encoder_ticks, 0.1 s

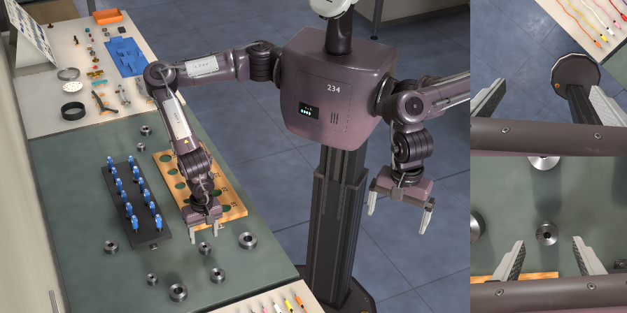R joints 86 50 -113 106 -65 -10 89, 419 -225 53, 0 0 -100, 82 -57 0, 62. L joints 162 47 -147 108 -84 41 130, 428 322 400, 0 0 -100, 0 -100 0, 110. Torso joints 879. Base. Camera 1445 519 1350, -67 -41 -62, -51 86 -1
3022,2620,763,3257,1308,1935,3065,62,3891,2587,380,3276,1092,2509,3522,110,879,0,0,2048

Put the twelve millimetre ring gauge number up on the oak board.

2987,2598,754,3226,1337,1913,3055,56,3890,2586,380,3275,1093,2510,3522,110,879,0,0,2048
